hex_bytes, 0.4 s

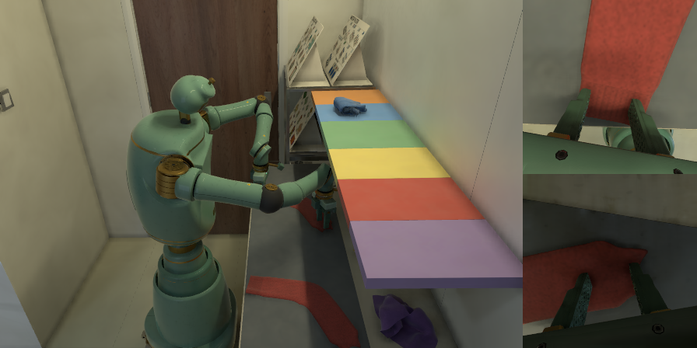R 210 900 1219, 0 100 0, 35 0 -94, 45. L -28 896 1432, 0 100 0, -21 0 -98, 45. Base. Camera 1767, -2 49 87, 100 3 0

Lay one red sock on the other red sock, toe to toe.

7F8803828800800800AEB8027FA82C8007FF807A7E800800800
